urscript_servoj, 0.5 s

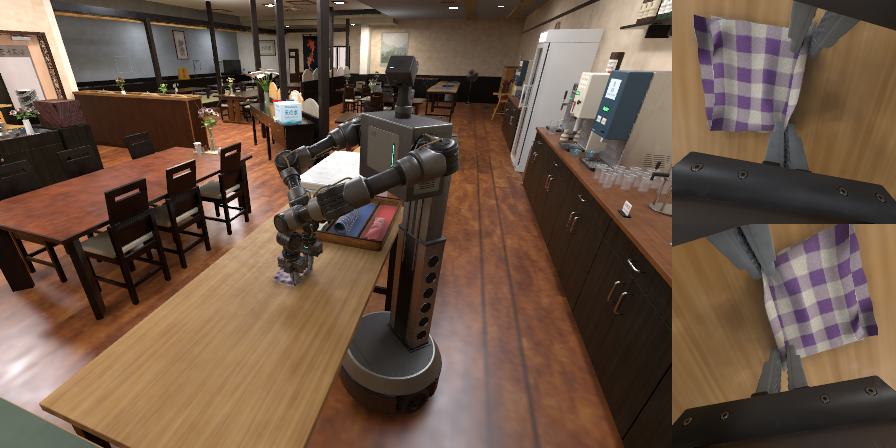R joints 71 8 -114 92 -60 -23 133, 432 -56 25, 7 5 -100, 64 -77 0, 10. L joints 74 -4 -119 59 -56 7 17, 513 12 24, -10 -8 -99, -64 77 0, 4. Torso joints 859. Base. Camera 841 1081 841, -38 -81 -45, -90 43 0
servoj([1.2451, 0.1359, -1.9878, 1.6079, -1.0536, -0.3972, 2.3145]) # right
rq_move(233) # right
servoj([1.2980, -0.0766, -2.0688, 1.0300, -0.9858, 0.1183, 0.2978]) # left
rq_move(247) # left
set_torso([0.859])
set_base([0.000, 0.000, 0.0000])

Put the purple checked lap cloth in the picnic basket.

servoj([1.2575, 0.1399, -1.9796, 1.6233, -1.0700, -0.3917, 2.3279]) # right
rq_move(241) # right
servoj([1.3107, -0.0725, -2.0603, 1.0448, -0.9981, 0.1164, 0.3056]) # left
rq_move(242) # left
set_base([0.000, 0.000, 0.0001])
